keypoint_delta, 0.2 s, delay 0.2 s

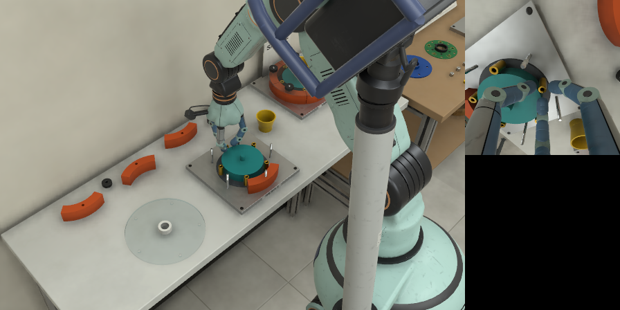R -9 1033 1043, 3 100 -3, 28 2 96, 21, tips 0 -19 147, 16 9 146, -16 9 147. Base. Camera 1932, 0 72 69, 100 -1 0

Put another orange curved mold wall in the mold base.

R500479500493501474499501532t500486499i513507500m487507499 B500500500
